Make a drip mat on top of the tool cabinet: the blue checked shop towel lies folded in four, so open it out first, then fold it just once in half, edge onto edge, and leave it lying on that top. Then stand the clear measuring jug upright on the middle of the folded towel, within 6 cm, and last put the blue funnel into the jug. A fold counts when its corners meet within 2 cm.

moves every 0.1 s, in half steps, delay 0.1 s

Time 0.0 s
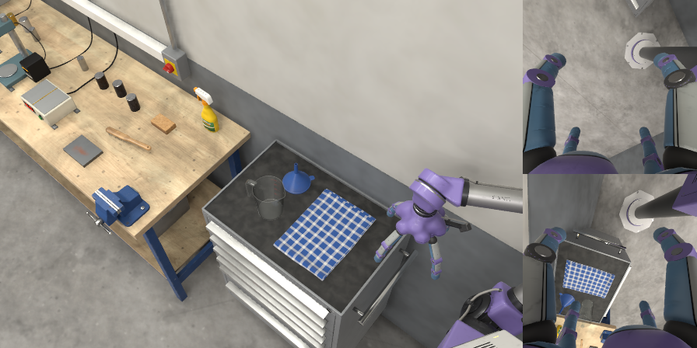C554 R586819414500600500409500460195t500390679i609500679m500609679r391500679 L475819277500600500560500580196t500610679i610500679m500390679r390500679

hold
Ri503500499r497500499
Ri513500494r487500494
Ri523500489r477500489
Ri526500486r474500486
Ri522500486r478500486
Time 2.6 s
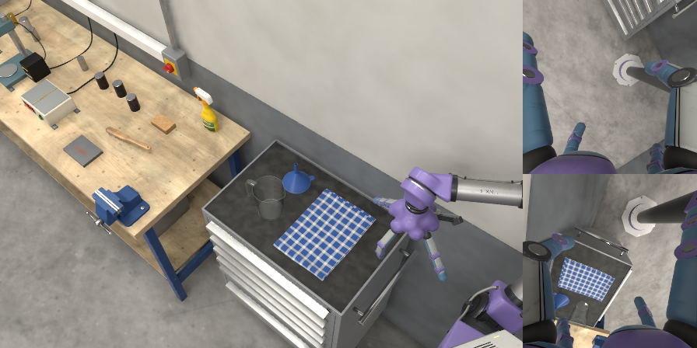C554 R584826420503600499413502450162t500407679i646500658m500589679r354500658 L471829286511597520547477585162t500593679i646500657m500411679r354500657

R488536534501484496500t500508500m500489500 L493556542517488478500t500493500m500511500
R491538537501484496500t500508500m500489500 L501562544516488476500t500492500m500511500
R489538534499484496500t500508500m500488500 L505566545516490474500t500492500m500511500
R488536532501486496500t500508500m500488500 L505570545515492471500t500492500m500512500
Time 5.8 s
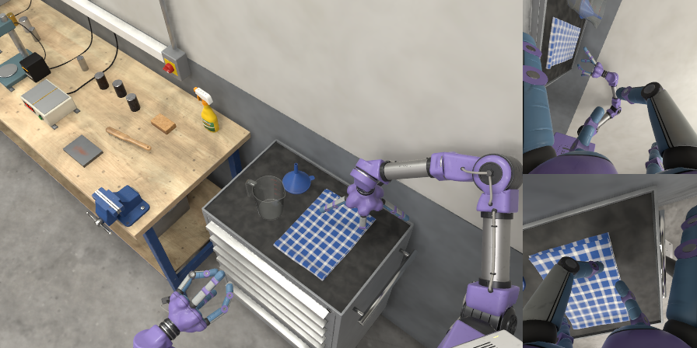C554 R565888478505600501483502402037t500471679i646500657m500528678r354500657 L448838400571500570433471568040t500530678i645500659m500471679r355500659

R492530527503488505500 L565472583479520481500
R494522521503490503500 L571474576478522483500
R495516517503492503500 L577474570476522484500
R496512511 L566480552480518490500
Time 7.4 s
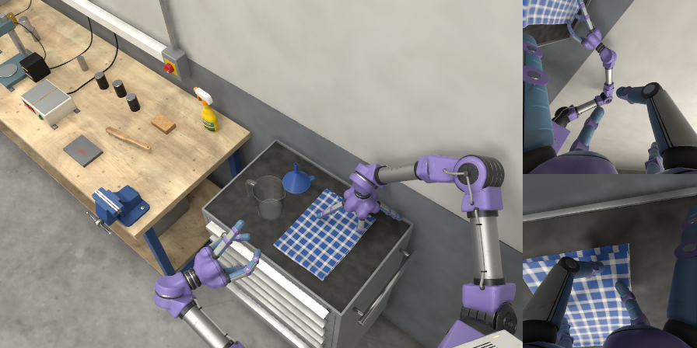C554 R564906485501600500493500400037t500471679i646500657m500528678r354500657 L470830421585500552448500585040t500530679i644500659m500471679r356500659

hold
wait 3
R500502500
hold
R500502500
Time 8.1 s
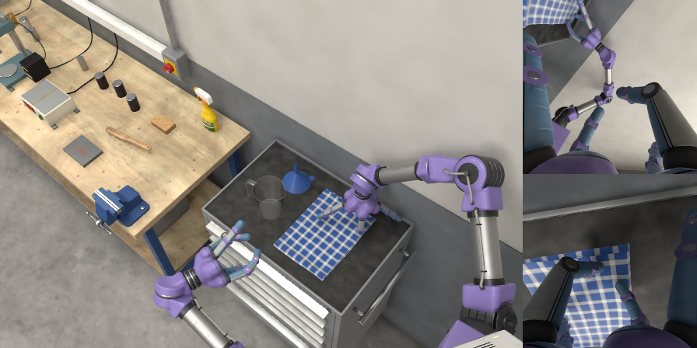C554 R564907485500600500493500400037t500471679i646500657m500528678r354500657 L470830421585500552448500585040t500530679i644500659m500471679r356500659

R500502500
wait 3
Rt500505500m500496500
R500502500
Rt500505500m500496500
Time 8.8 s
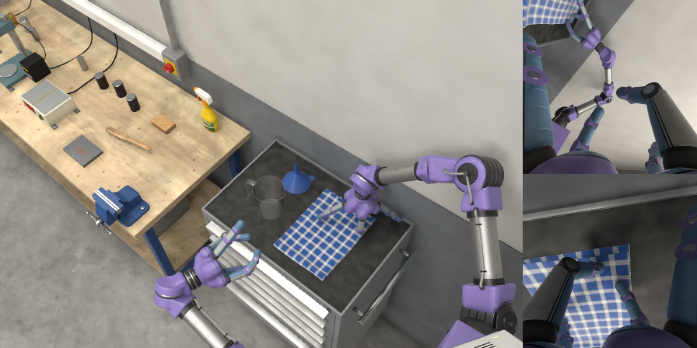C554 R564907485500600500493500400034t500474679i646500657m500527679r354500657 L470830421585500552448500585040t500530679i644500659m500471679r356500659

Rt500505500m500495500
Rt500505500
Rt500505500m500495500
Rt500505500m500495500
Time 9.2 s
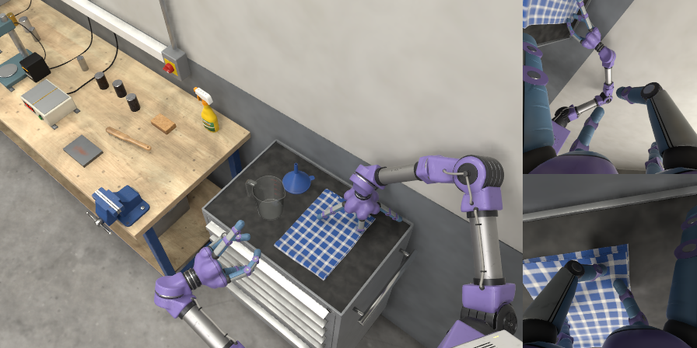C554 R564907485500600500493500400023t500480679i646500657m500522679r354500657 L470830421585500552448500585040t500530679i644500659m500471679r356500659

Rt500505500m500495500
Rt500505500m500495500
Rt500505500m500495500
Rt500505500m500494500
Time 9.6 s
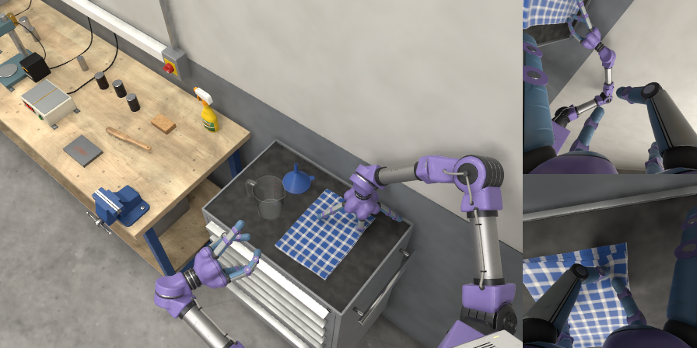C554 R564907485500600500493500400014t500485679i646500657m500518679r354500657 L470830421585500552448500585040t500530679i644500659m500471679r356500659

Rt500506500m500494500
Rt500506499m500494499
Rt500506499m500494499
Rt500507500m500494499
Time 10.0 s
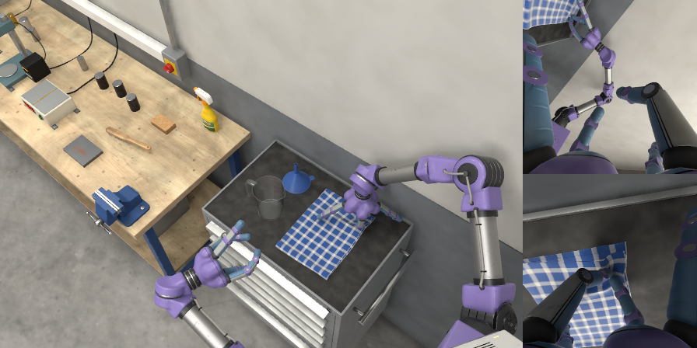C554 R564907485500600500493500400000t500492679i646500657m500511679r354500657 L470830421585500552448500585040t500530679i644500659m500471679r356500659

Rm500494501
Rt500505500m500493501
Rm500492500
Rt500509496i499500501m500491494r501500501
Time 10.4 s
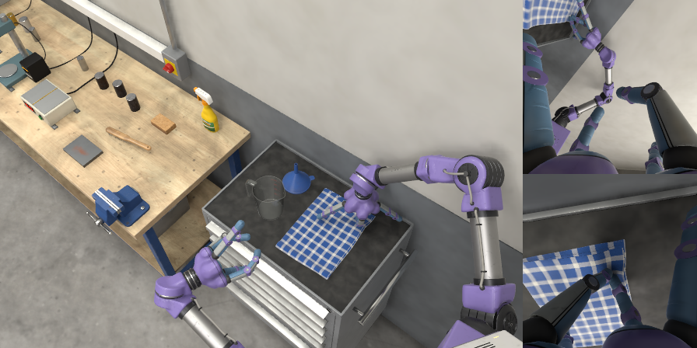C554 R564907485500600500493500400000t500493682i646500657m500508682r354500657 L470830421585500552448500585040t500530679i644500659m500471679r356500659

R500504500t500516492i495500504m500483489r505500504
Rt500521489i491500507m500478485r509500507
R500502500t500519490i492500507m500477486r508500507
Ri492500506r508500506
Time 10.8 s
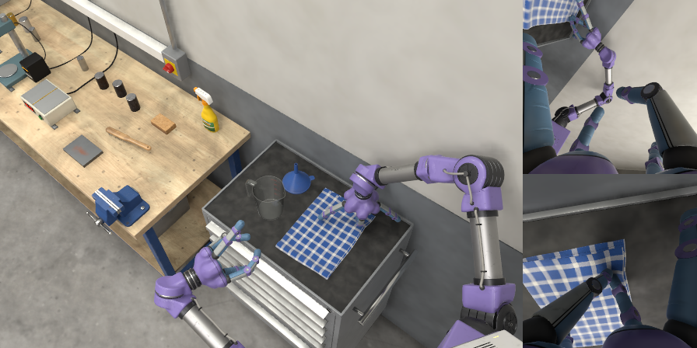C554 R564907485500600500493500400000t500494682i640500663m500508681r360500663 L470830421585500552448500585040t500530679i644500659m500471679r356500659

Ri492500506r508500506
Ri492500506r508500506
Ri492500505r508500505
Ri493500504r507500504
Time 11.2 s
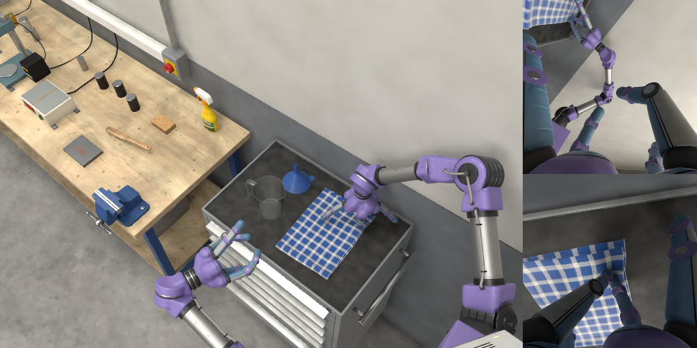C554 R564907485500600500493500400000t500495682i631500669m500508682r369500669 L470830421585500552448500585040t500530679i644500659m500471679r356500659

Ri497500502r503500502
Ri496500502r504500502
Ri496500502r505500502
Ri497500501r503500501
Ri497500501r504500502
Ri496500502r505500502
R500498500i495500502
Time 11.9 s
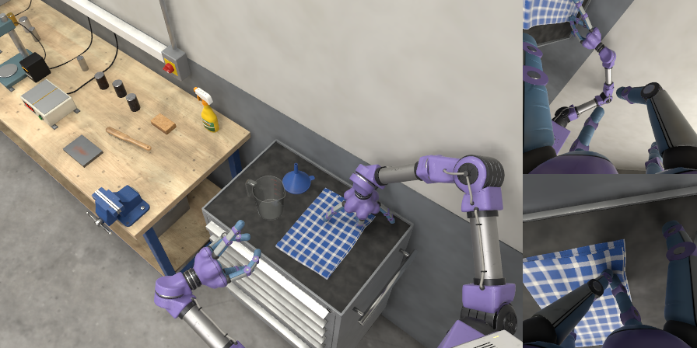C554 R564907485500600500493500400000t500495682i621500675m500508682r379500675 L470830421585500552448500585040t500530679i644500659m500471679r356500659

R497484497i495500502
R493466496r502500501
R489454495i498500501
R490450493
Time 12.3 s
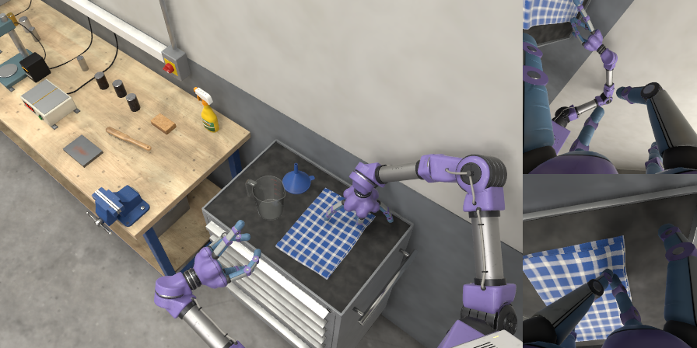C554 R563902484500600500493500400000t500495681i616500677m500509682r384500677 L470830421585500552448500585040t500530679i644500659m500471679r356500659

R490456493
R491464495t500501498i508500496m500498497r492500496
R495482496t500498497i518500490r482500490
R500494500t500498497i522500487m500499497r478500487
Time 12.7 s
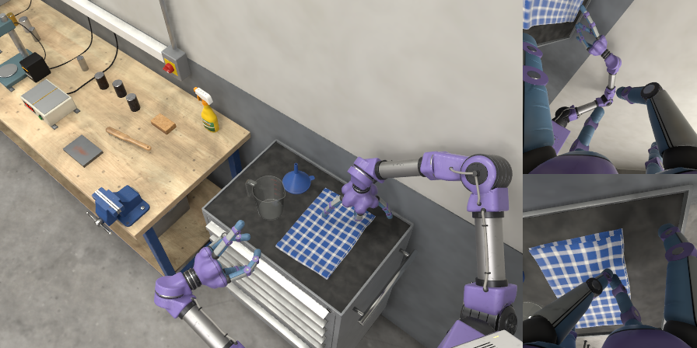C554 R561893483500600501493501400000t500494682i619500675m500509681r381500675 L469830421585500552448500585040t500530679i644500659m500471679r356500659

Ri519500488r481500488
Rt500503497i512500492m500495497r489500492
R497500497i503500497m500494497r497500497
R484500483t500497499i501500499m500501499r499500499
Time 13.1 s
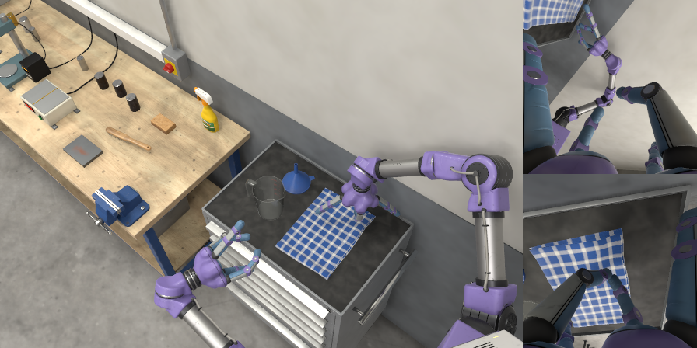C554 R561893483500600500493500400000t500492679i642500661m500508679r359500662 L469830421585500552448500585040t500530679i644500659m500471679r356500659

R474500469499494502500t500485501i503500497m500515500r496500497
R479500475500472500500t500478500i508500493m500525501r494500495
R490500491500444500500t500481500i509500492m500522501
R498500499500422500500
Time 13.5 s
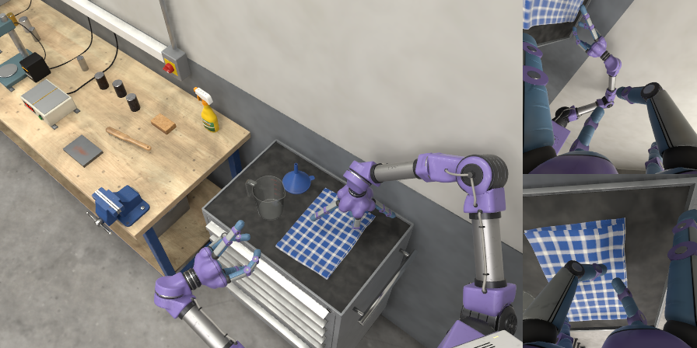C554 R557893479500600500507500400029t500475679i641500662m500523679r355500659 L469830421585500552448500585040t500530679i644500659m500471679r356500659

R502500501499408502500i505500496m500505500
R502500501499404502500m500501500
R500500500500402500500t500501500
R500500500500402500500m500499500
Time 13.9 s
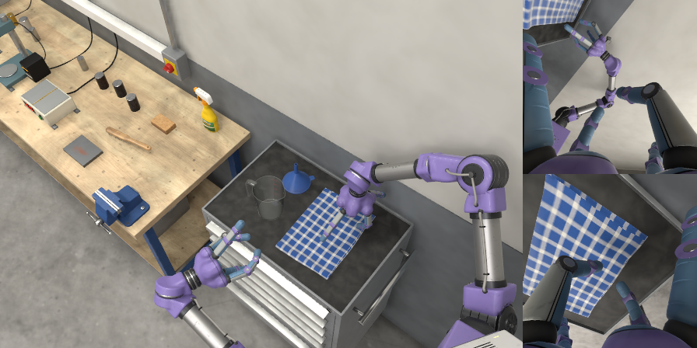C554 R557893479499600500567500426043t500469679i646500658m500531679r354500657 L470830421585500552448500585040t500530679i644500659m500471679r356500659

R500500500500402500500
R500500500500404500500
R500500500500404500500
R500500500500402500500
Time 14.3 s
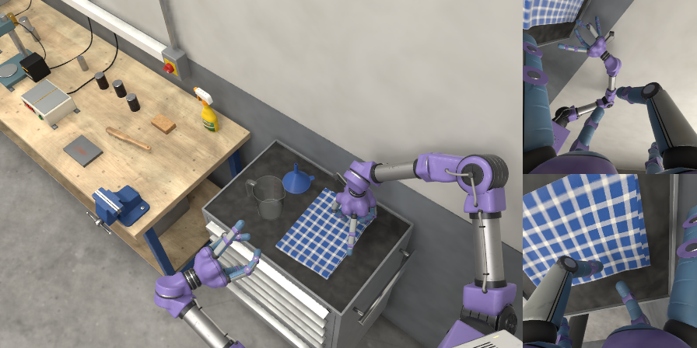C554 R557893479500600500599500489041t500470679i646500657m500531679r354500657 L470830421585500552448500585040t500530679i644500659m500471679r356500659

R500500500500402500500
R500500500500402500500
R500500500500402500500
R500500500500404500500
